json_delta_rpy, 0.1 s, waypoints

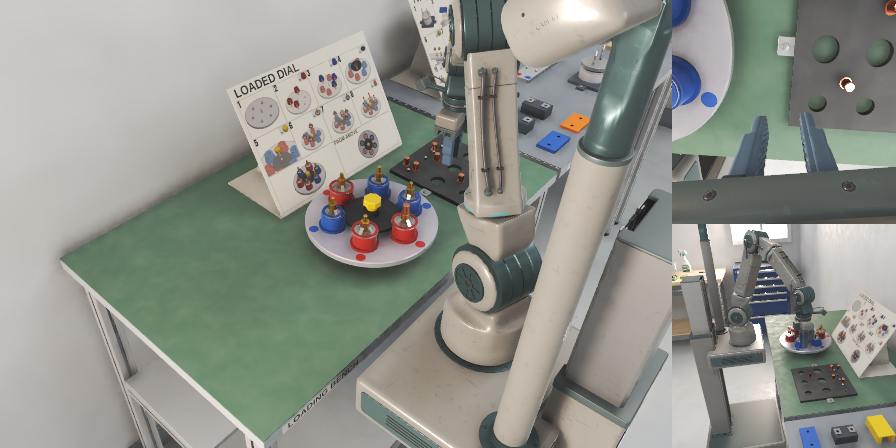R 335 -305 130, -1 1 -100, 13 -99 -1, 27. Base. Camera -211 710 885, 50 -58 -64, -76 -65 0

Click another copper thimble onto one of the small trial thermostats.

{"arm": {"position": {"x": 7.5, "y": -63.4, "z": -44.9}, "rotation": {"roll": -0.1, "pitch": -0.2, "yaw": -0.3}}, "base": {"forward": 0.1, "left": 0.0, "turn_left": 0.0}}
